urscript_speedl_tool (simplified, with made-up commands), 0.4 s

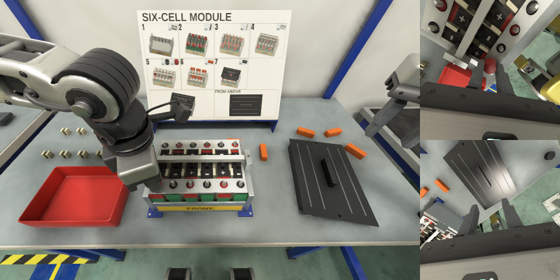R 320 215 202, 0 100 0, 87 0 -49, 44. L -114 305 162, 0 100 0, 38 0 -92, 23. Base. Head 0 49. Camera 432, 0 75 66, 100 0 0

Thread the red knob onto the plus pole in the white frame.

right: speedl(in_tool([0.000, 0.000, 0.000, 0.00, 0.00, 0.00]), a=5)
right: rq_move(152)
left: speedl(in_tool([0.000, 0.000, 0.001, 0.00, -0.01, -2.00]), a=5)
left: rq_move(179)
set_base([0.000, 0.000, 0.000])
set_head([0.00, 0.00])
